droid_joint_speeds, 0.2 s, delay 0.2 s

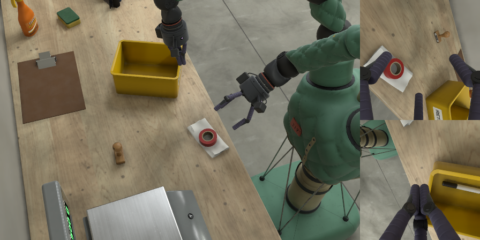R joints 6 22 14 73 -12 78 75, 548 -279 187, -14 15 -98, 96 25 -10, 2. L joints -43 8 37 112 -104 50 40, 492 -41 164, 81 5 -58, 58 4 82, 91. Torso joints 226. Camera 860 617 1149, -19 -56 -81, -95 33 0

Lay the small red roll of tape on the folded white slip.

done
